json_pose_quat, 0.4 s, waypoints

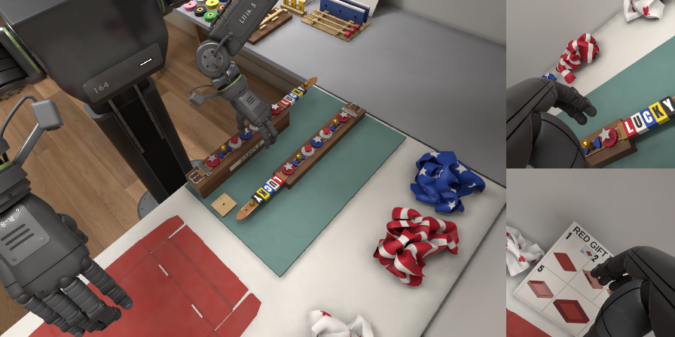R 571 -221 401, 0 0 -100, 100 0 0, 81, tips 13 -10 103, 18 89 104, 3 89 105, -11 90 102, -24 88 86. L 402 139 169, 1 -1 -100, -97 -24 0, 60, tips 12 -3 105, 20 -76 106, 5 -76 105, -8 -33 55, -18 -33 50. Base. Camera 772 -135 723, -46 31 -83, 67 74 -9
{"right": {"position": [0.571, -0.221, 0.401], "rotation": [0.001, -0.707, -0.707, 0.001], "gripper": 0.081, "thumb": [0.013, -0.010, 0.103], "index": [0.018, 0.089, 0.104], "middle": [0.003, 0.089, 0.105], "ring": [-0.011, 0.090, 0.102], "little": [-0.024, 0.088, 0.086]}, "left": {"position": [0.402, 0.139, 0.169], "rotation": [0.001, 0.787, -0.617, 0.005], "gripper": 0.060, "thumb": [0.012, -0.003, 0.105], "index": [0.020, -0.076, 0.106], "middle": [0.005, -0.076, 0.105], "ring": [-0.008, -0.033, 0.055], "little": [-0.018, -0.033, 0.050]}, "base": [0.000, 0.000, 0.000]}

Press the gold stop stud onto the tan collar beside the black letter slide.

{"right": {"position": [0.572, -0.221, 0.401], "rotation": [0.000, -0.707, -0.707, 0.001]}, "left": {"position": [0.390, 0.155, 0.163], "rotation": [-0.001, 0.807, -0.590, -0.001], "little": [-0.017, -0.033, 0.049]}}
